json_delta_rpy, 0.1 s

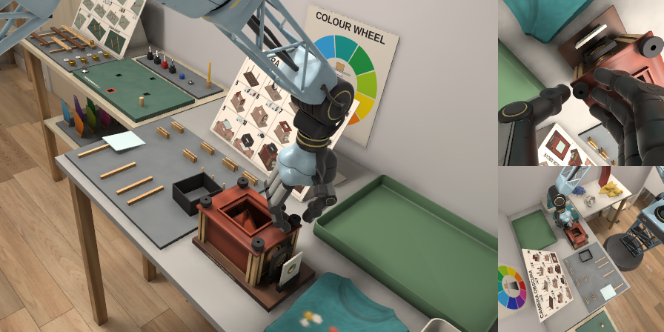R 665 -382 148, 0 0 -100, -76 65 0, 30, tips 0 -28 176, 30 26 178, 0 26 178, -30 25 178. Camera 55 -749 768, 62 52 -59, 69 -72 10

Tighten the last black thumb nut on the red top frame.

{"arm": {"position": {"x": 0.3, "y": -0.2, "z": -0.4}, "rotation": {"roll": 0.0, "pitch": 0.0, "yaw": -1.0}, "grip": 0.13}}
